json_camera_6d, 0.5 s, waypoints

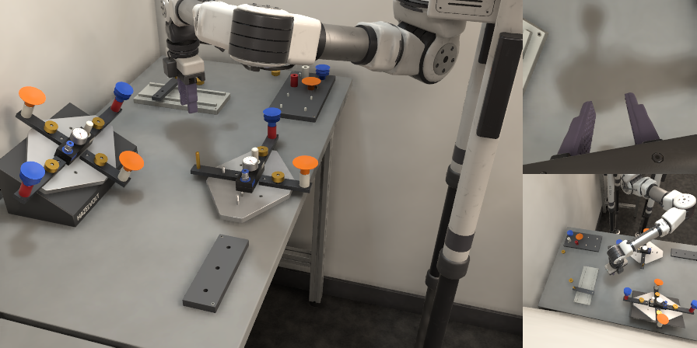R -164 -160 1354, 2 83 56, 46 49 -74, 36. Base. Camera 1573, -1 -83 -56
{"arm": {"position": [-0.164, -0.160, 1.354], "rotation": [0.888, -0.268, 0.373, 0.459, 0.491, -0.741], "gripper": 0.036}, "base": [0.000, 0.000, 0.000]}

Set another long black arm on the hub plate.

{"arm": {"position": [-0.231, -0.237, 1.490], "rotation": [0.467, -0.503, 0.727, 0.884, 0.257, -0.390], "gripper": 0.036}, "base": [0.000, 0.000, 0.000]}
